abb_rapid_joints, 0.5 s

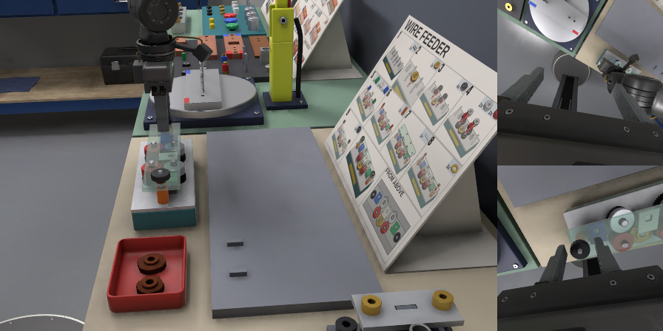R joints 81 24 -102 119 -80 -15 23, 406 -157 96, 0 0 -100, -32 -95 0, 45. L joints 142 -4 -119 95 -51 49 -167, 457 -10 447, 0 0 -100, 0 -100 0, 110. Torso joints 855. Camera 196 -1110 504, 33 82 -47, 93 -38 -2
T_ROB_R: MoveAbsJ [80.6,23.9,-101.9,118.6,-80.1,-15.2,22.7], vmax, fine, tool0;
T_ROB_R: g_MoveTo 44.9;
T_ROB_L: MoveAbsJ [142.2,-3.8,-119.0,95.0,-51.2,49.1,-167.4], vmax, fine, tool0;
T_ROB_L: g_MoveTo 110.0;
Set_torso [855.4];

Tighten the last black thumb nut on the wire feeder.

T_ROB_R: MoveAbsJ [80.9,23.8,-102.2,118.7,-79.8,-15.1,9.6], vmax, fine, tool0;
